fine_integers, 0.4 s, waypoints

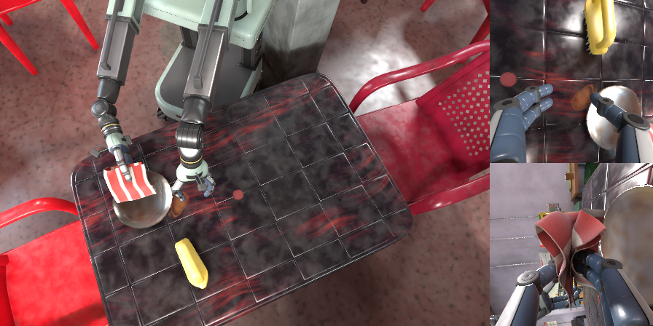R 781 143 841, 68 73 -9, -6 -6 -100, 2, tips 0 -11 147, 12 7 147, -12 9 148. L 750 349 836, 37 9 -93, 68 -71 20, 56, tips 0 37 146, 12 -36 146, -12 -36 146. Camera 939 591 1860, -31 -13 -94, -38 92 0
78088,14288,84127,-15682,6267,-5670,169,0,-1078,14703,1152,747,14741,-1151,855,14784,74968,34921,83606,27817,11773,5820,5600,0,3721,14584,1152,-3553,14645,-1151,-3626,14637

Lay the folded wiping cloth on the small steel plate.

79244,15540,84119,-15675,6275,-5693,0,0,267,14124,1152,-196,14337,-1151,-112,14401,74946,34910,83625,27817,11770,5821,5564,0,3718,14590,1152,-3547,14620,-1151,-3635,14630
